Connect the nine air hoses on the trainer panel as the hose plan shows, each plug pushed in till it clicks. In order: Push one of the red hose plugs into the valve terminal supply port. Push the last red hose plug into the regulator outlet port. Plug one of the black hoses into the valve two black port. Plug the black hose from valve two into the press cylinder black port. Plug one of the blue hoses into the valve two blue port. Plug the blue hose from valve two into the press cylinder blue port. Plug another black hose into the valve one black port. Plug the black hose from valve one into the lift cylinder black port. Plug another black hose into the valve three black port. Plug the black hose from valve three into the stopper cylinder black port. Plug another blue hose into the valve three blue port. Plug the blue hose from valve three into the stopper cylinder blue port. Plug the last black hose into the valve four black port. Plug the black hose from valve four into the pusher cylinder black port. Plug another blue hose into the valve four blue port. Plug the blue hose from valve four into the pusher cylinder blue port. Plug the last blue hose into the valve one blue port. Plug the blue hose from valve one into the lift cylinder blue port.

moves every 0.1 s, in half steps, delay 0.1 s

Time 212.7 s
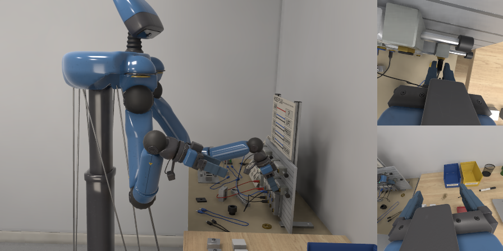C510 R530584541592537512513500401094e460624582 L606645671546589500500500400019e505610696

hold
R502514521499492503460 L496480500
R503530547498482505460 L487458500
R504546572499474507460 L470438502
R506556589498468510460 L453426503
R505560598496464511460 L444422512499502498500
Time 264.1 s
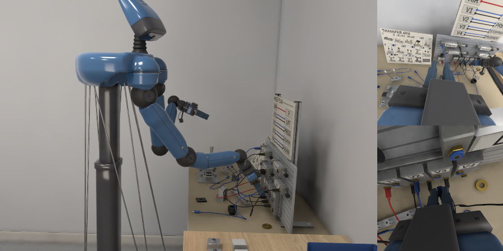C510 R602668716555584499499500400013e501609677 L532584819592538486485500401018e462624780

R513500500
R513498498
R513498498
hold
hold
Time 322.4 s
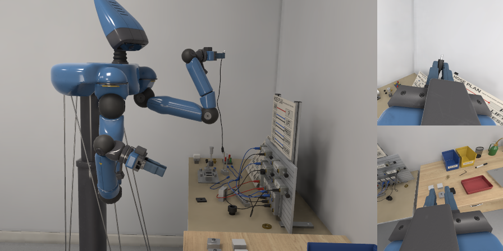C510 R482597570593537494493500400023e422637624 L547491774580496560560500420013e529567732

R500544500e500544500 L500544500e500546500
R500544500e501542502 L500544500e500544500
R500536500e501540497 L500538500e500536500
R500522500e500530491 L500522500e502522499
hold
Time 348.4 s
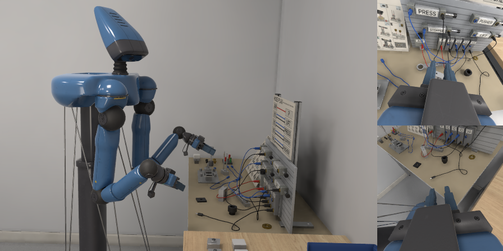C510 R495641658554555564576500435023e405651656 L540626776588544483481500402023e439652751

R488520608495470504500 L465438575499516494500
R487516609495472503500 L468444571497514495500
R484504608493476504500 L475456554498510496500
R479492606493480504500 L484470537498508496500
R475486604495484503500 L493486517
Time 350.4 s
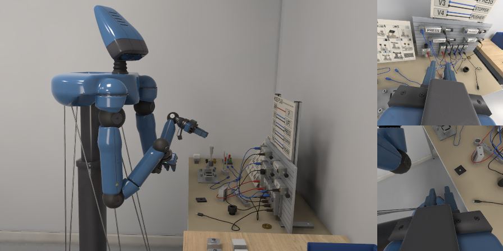C510 R482637723519568571597500474023e421648648 L530606798587537468466501406023e454645773

R499446498e507458505 L498446501e505454511
R500452500e504460503 L498452501e504458507
R500462500e499460498 L500460500e500460500
R500462500e497460499 L502462499e499460498
R500458500e500460500 L500458500e500460500
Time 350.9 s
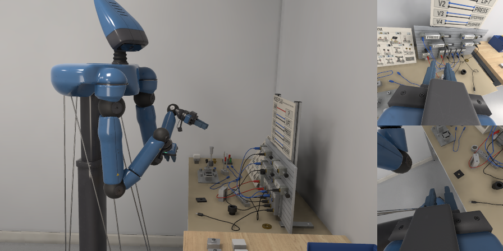C510 R482625723519568571597500474023e422639648 L530594798587537469466500406023e454636774

R500460500e499460498 L499460498e500460500
R498464501e496460497 L500464500e498460496
R498474501e489460492 L500474500e495464489
R500486500e490476494 L498486501e496480491
hold
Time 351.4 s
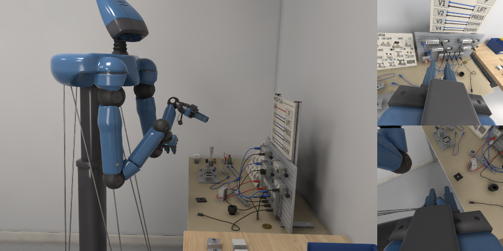C510 R481615723519568571597500474023e421628648 L530584798587537468466501406023e454625773

L500500500
hold
hold
hold
B505497500
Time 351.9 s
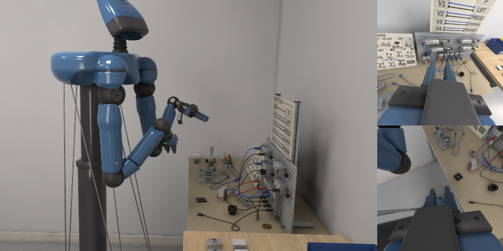C510 R482615723519568571597500474023e421627648 L530584798587537468466501406023e454624773

B513491500
R503500496 B522485500
B528481500
B531479500
B529480500
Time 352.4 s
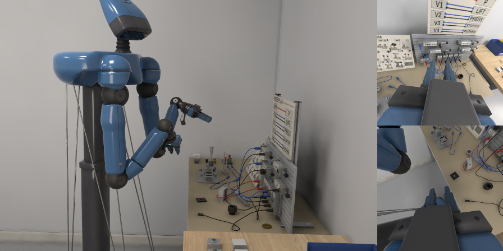C510 R488615717519568571597500474023e428627640 L536584791587537468466500406023e461624765

B523485500
R494498505499500498500 B513491500
hold
hold
hold
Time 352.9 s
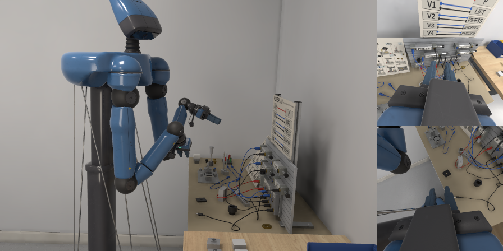C510 R498615706519568571597500474023e436627631 L547584780587538469466501406023e469624756

hold
hold
R511514495500492500500
R511528499498482501500
R512542501495474503500
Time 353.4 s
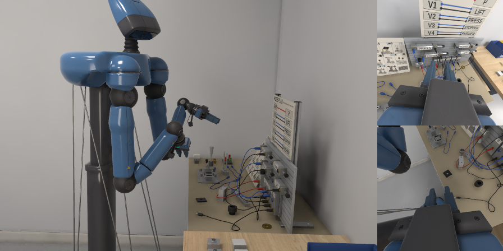C510 R498617707516568571598500478023e437627632 L546584781587537469466501406023e469624756

R516552501494468501500
R520558499493466499500
R523560498493466499500
R522560496494464501500
R522558496494464501500
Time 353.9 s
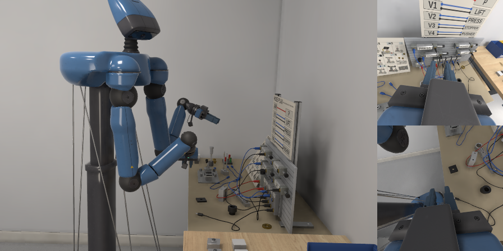C510 R503631707496572569600500506023e443627634 L545584782587537468466501406023e469624756

R522558496493466499500
R521558497492466497500
R521558497494464496500
R522560496494464496500
R524560495494466496500
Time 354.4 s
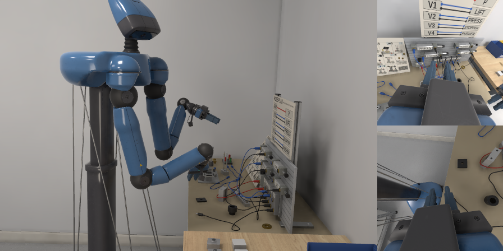C510 R509649706472576558590500543023e456624640 L545584782587537469466501406023e469624756

R523558493494466496500
R523558493494466496500
R524558495493464495500
R524558495495464494500
R524558495496466495500
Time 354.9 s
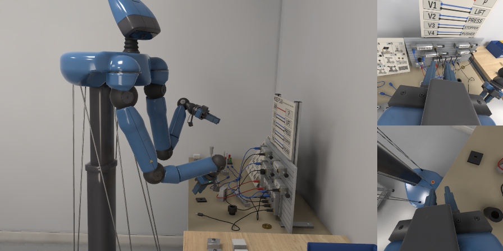C510 R515664704458580543573501568023e467620645 L546584781587537469466501406023e469624756

R524558495495466494500
R524554495496468493500
R520544495497474495500
R513530496498480496500
R507514496498490496500
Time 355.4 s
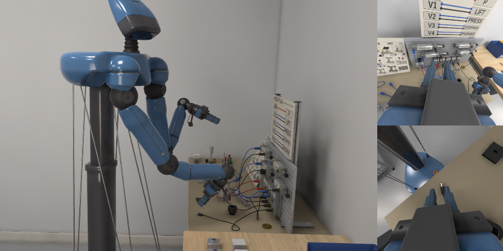C510 R522679703451583527549500587023e481612653 L546584781587537469466501406023e469624756

hold
R500500500
hold
hold
hold
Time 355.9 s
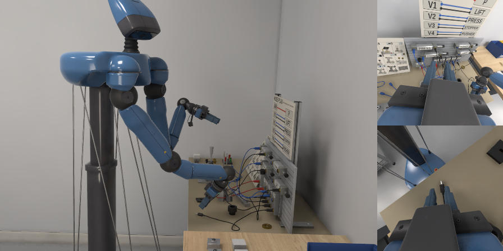C510 R523681703451584524545500590023e483610654 L545584781587537468466501406023e469624756

R496516506500506500500
R492532511500510500500
R491538509500508500500
R495534504502504499500
R499528503
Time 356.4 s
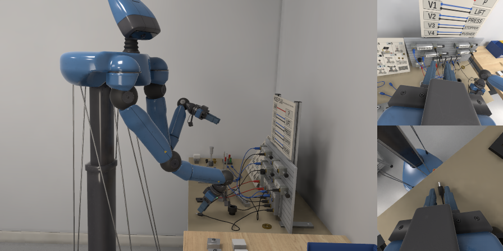C510 R521688705452584527549500587023e483610655 L546584781587537468466501406023e469624756

R500524500
R500514500
hold
hold
R500498500500500500476
hold
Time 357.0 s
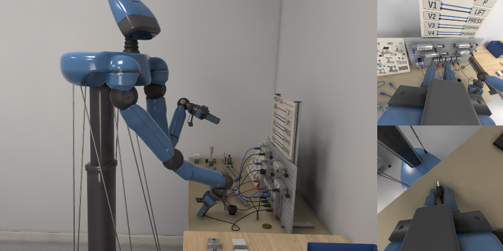C510 R521692705453584527549500587023e485608656 L546584781587537468466501406023e469624756

R500500500
hold
hold
hold
hold
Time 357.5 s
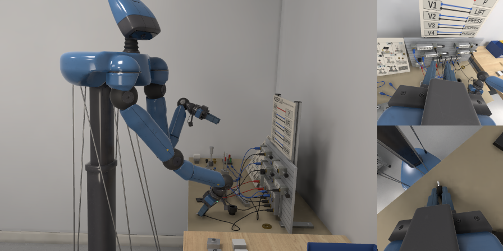C510 R521692705452584527549500587013e485608656 L546584781587537468466501406023e469624756

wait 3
R497500499
hold
hold
R498500501
hold
R498496501
R500476500
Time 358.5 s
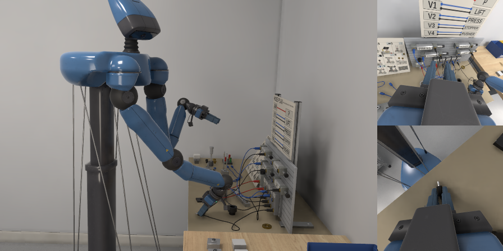C510 R521692705452584527550500587013e485608656 L546584781587537468466501406023e469624756

R500452500500502500500
R502424499500508500500
R504408498501514502500
R509416500501522502500
R513436500502532504500
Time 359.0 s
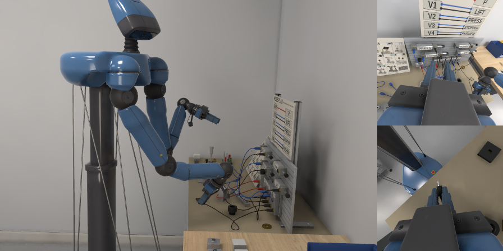C510 R522674705455584531557499583013e478614652 L546584781587537468466501406023e469624756

R514450497502536504500
R515456499502536504500
R515460499501536502500
R517462498501536502500
R515462499503536501500
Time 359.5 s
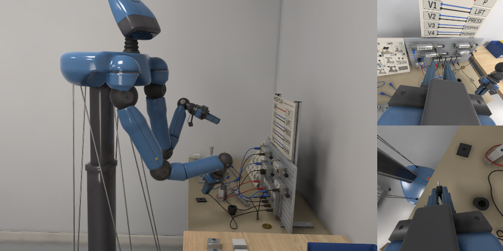C510 R526661705467583545581500559013e473617647 L546584781587537468466501406023e469624756

R514460497503536501500
R516460497503536501500
R517460498503536501500
R517462498501536502500
R518462496501536502500
